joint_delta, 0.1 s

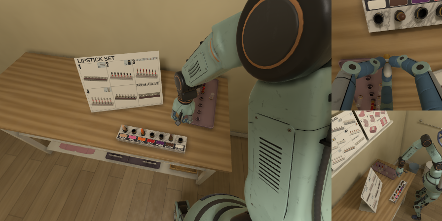R joints -16 24 119 -4 31 -21, 404 114 132, 1 0 -100, 78 63 0, 9, tips 0 -11 146, 11 6 146, -12 7 146. Torso joints 305. Base. Head -3 56. Camera 41 207 746, 56 -3 -83, -5 -100 0

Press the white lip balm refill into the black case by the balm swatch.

R481468572495466485491t500515492i480489487m520488487 B500500500
